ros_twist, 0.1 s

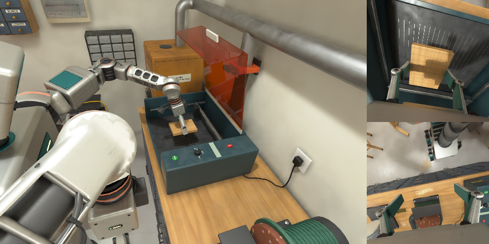R 339 -289 441, 0 0 -100, 0 100 0, 144. L 660 338 169, 24 0 -97, -1 100 0, 99. Camera 381 -484 877, 26 74 -62, 95 -30 3

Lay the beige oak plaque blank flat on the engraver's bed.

right_twist: {linear: {x: 0.000, y: 0.000, z: 0.000}, angular: {x: 0.00, y: 0.00, z: 0.00}}
right_gripper: {position: 0.144}
left_twist: {linear: {x: 0.052, y: 0.116, z: -0.192}, angular: {x: 0.00, y: 0.00, z: 0.00}}
left_gripper: {position: 0.090}
